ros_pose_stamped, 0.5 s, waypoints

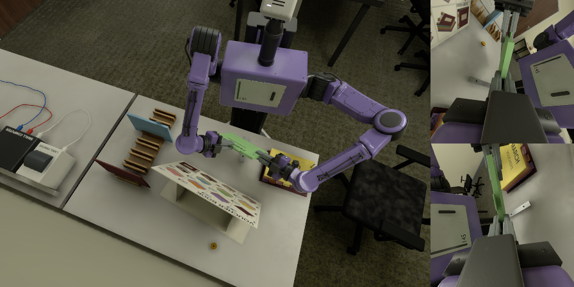R 355 -82 186, -40 72 -57, 69 -17 -70, 9. L 368 44 168, -48 -84 -26, -69 17 70, 9. Base. Camera 775 -68 1048, -43 -8 -90, -19 98 1
right_pose: {position: {x: 0.3545, y: -0.0821, z: 0.1855}, orientation: {x: -0.765, y: -0.445, z: -0.009, w: 0.465}}
right_gripper: {position: 0.0095}
left_pose: {position: {x: 0.3683, y: 0.0442, z: 0.1681}, orientation: {x: 0.639, y: -0.472, z: 0.071, w: 0.604}}
left_gripper: {position: 0.0095}
base: {forward: 0.0000, left: 0.0000, turn_left: 0.000}

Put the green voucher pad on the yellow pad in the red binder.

right_pose: {position: {x: 0.3542, y: -0.0822, z: 0.1853}, orientation: {x: -0.763, y: -0.445, z: -0.010, w: 0.469}}
right_gripper: {position: 0.0425}
left_pose: {position: {x: 0.3690, y: 0.0444, z: 0.1680}, orientation: {x: 0.639, y: -0.472, z: 0.072, w: 0.603}}
left_gripper: {position: 0.0002}
